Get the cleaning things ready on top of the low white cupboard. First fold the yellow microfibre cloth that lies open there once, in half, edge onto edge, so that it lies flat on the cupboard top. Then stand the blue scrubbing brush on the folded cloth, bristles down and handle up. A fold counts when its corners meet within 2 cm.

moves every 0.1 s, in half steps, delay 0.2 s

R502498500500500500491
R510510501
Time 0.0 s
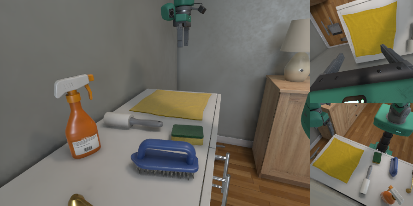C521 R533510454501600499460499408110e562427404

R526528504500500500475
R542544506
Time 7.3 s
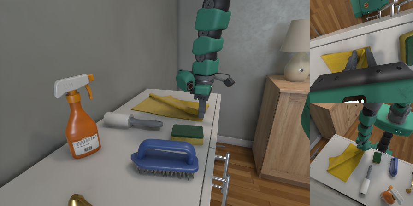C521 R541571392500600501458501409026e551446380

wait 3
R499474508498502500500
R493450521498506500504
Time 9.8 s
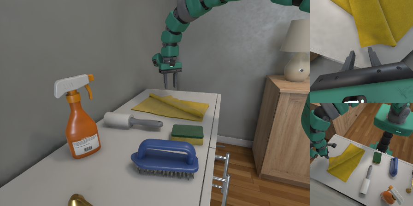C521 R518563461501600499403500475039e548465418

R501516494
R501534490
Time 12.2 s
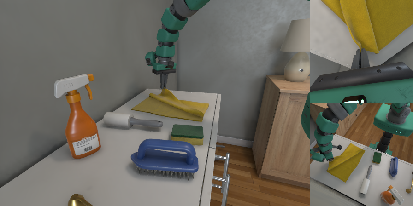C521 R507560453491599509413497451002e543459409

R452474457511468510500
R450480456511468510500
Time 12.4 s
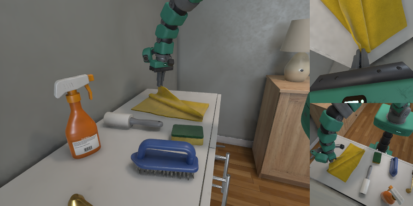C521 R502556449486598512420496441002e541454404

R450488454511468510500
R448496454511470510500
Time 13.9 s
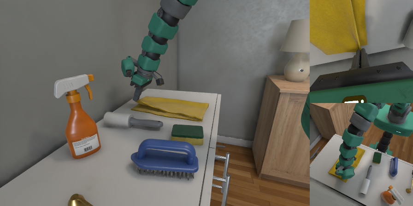C521 R474564425463591517458500409002e529457388

R491524493
R491530493
R497526495502500500523
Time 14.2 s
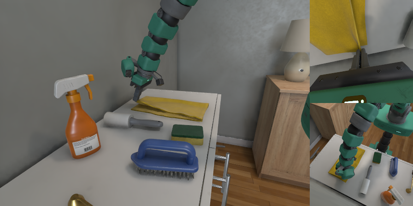C521 R474565425463591516458500409002e528458388

R501516496
hold
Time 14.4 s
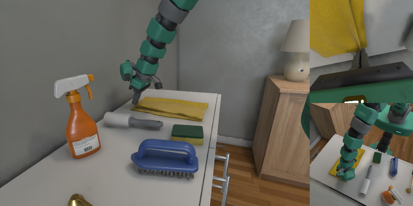C521 R472569424463592517458500409002e526461388

hold
hold
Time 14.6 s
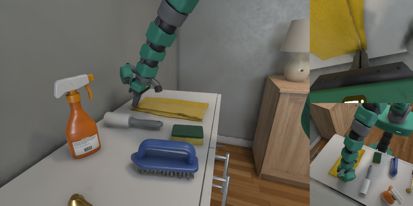C521 R472571424463591517458500409007e526463388

hold
R503474496500500500503
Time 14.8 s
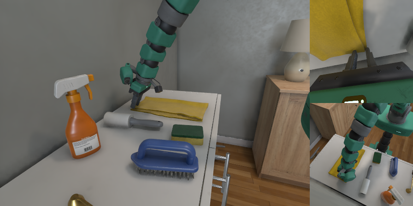C521 R472571424463591517458500409025e526463388

R504448486500500500508
R511434467499498496500
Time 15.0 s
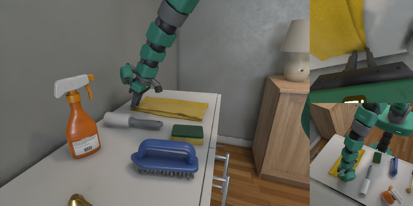C521 R472571424463591517458500409028e526463388

R516430448497496492505e502438444
R520434430495496489500e502438432
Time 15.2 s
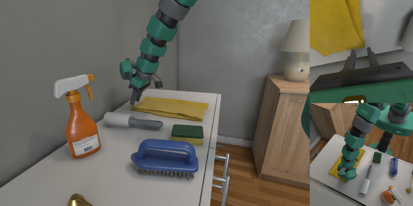C521 R473564421463591517458500409033e527458386

R524444419494496489504e502444428
R527456411494494487500
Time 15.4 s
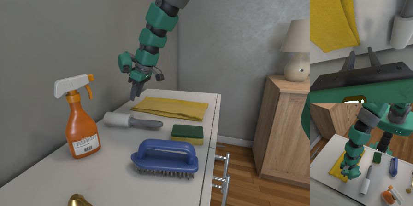C521 R475557415466593516460501408038e527451380

R528464407494494487505
R528470403494494487500
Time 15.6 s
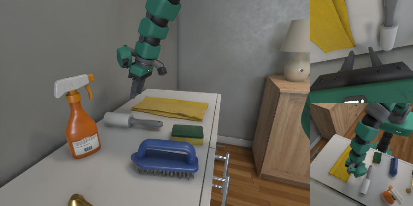C521 R478552406469594514462501408042e528445372

R530476403496496487505
R528478403496496487500
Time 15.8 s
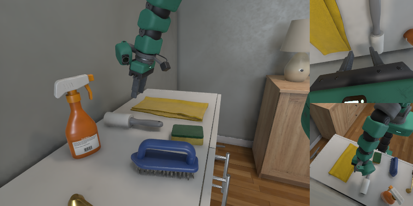C521 R481548395473596511464501407047e529440363

R530484401494494485505
R530488401494494485500
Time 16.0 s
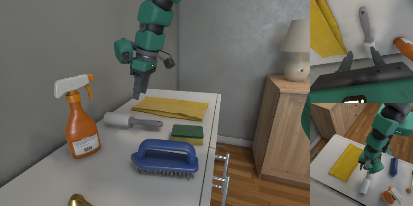C521 R484545385476597510465501406052e529436355

R529488399494496487500
R529494399494496487500
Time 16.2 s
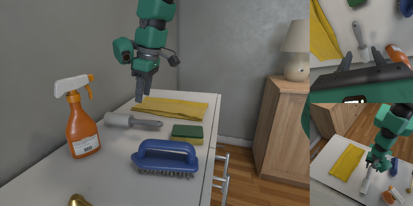C521 R487544374481598508467502405057e530433346

R530498401494494487500
R531502399494494487500
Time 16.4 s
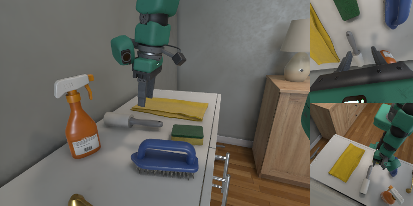C521 R490543363485599506469501405057e530431337

R531504399494496487503
R528510403495496489500
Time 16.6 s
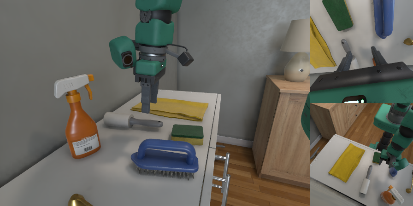C521 R493544352489599504471501404057e531430329

R525516413495494489500
R522520428495496489500
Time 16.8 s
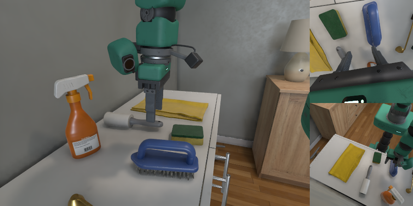C521 R497545341494600503472501404060e532430320

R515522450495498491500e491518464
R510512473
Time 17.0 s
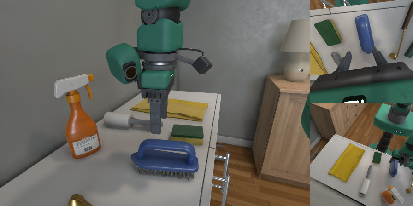C521 R499547332497600502475501403060e532431313

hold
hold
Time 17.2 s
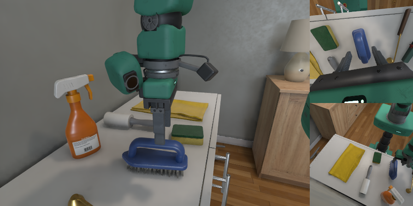C521 R501549328500600501475501403060e531433309

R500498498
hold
